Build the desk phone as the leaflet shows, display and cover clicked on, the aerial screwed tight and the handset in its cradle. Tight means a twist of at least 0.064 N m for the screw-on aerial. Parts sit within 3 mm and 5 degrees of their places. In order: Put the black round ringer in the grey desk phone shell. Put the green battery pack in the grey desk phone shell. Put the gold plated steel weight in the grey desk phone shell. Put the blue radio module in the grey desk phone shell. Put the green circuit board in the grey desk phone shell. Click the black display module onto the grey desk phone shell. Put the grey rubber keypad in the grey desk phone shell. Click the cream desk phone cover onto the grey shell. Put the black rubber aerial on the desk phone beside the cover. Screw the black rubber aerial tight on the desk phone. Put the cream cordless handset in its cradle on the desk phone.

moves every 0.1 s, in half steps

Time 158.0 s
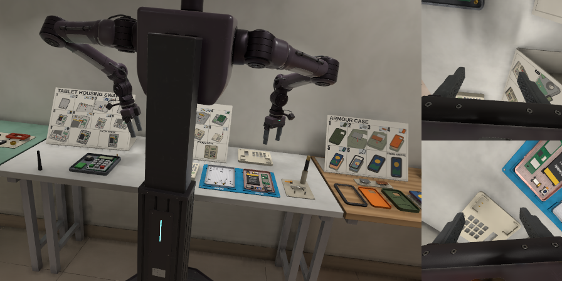C520 R587623592500600500428500431092e608526527 L424623583531595498508500600088e358515541

R505514514500468500500
R507514512500470500500
R504516512500470500496
R504518512500470500500
R504520512502470499500
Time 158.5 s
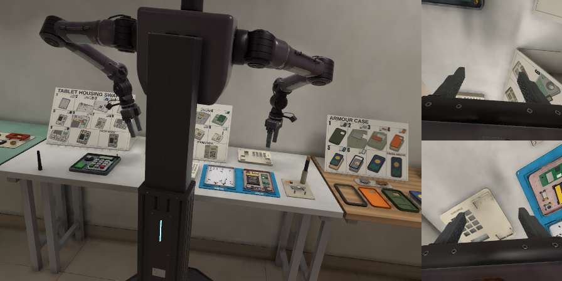C520 R588628596500600500452500412088e605527531 L424623583531595498508500600088e358515541

R505522514502470499500
R505524514500470500495
R504528515500470500500
R502534516500470500500
R502542513500474500500
